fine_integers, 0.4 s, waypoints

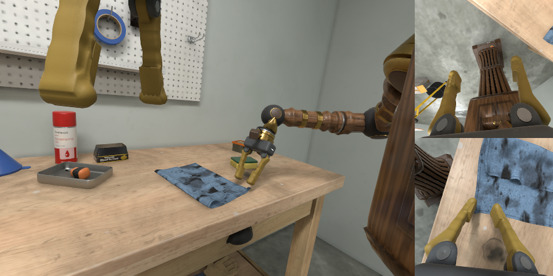R 295 -443 40, 30 36 -88, 77 -64 0, 30. L 430 -17 264, 0 0 -100, 0 -100 0, 100. Camera 330 146 265, 15 -97 -20, -98 -17 9
29454,-44306,4044,-25945,-12226,-6471,3000,43015,-1667,26388,-31368,3,27,10000

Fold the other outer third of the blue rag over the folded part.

29683,-44142,2084,-25925,-12234,-6486,3000,43006,-1641,26392,-31380,3,6,10000
